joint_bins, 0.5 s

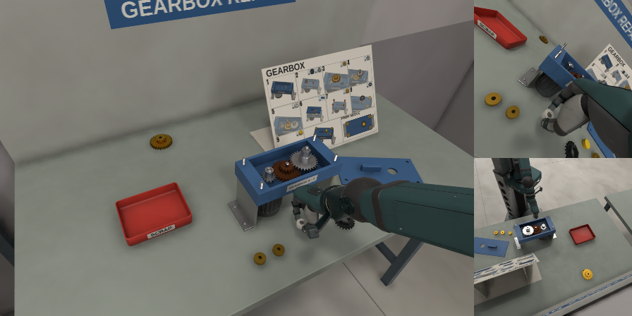R joints 40 3 128 12 0, 424 -283 87, 0 0 -100, 77 -64 0, 9, tips 15 29 124, 15 63 126, 7 44 66. Torso joints 480. Base. Camera 364 178 699, 33 -64 -69, -88 -48 3

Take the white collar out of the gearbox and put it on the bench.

128 154 143 87 128 0 127 127 129 128 129 129 128 128 128 128 128 128 128
